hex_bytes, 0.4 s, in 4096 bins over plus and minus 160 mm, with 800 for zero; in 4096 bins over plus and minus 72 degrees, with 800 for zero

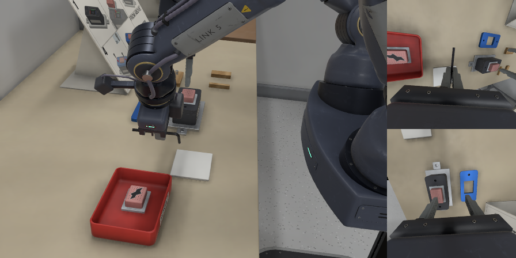R -28 425 868, 1 100 0, -99 1 12, 67. L -39 432 649, 5 91 42, 11 -42 90, 4. Base. Camera 521, 3 54 84, 100 -6 0

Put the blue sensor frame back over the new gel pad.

812AA59698068027FF5E18057FF803800800800FFF800800800
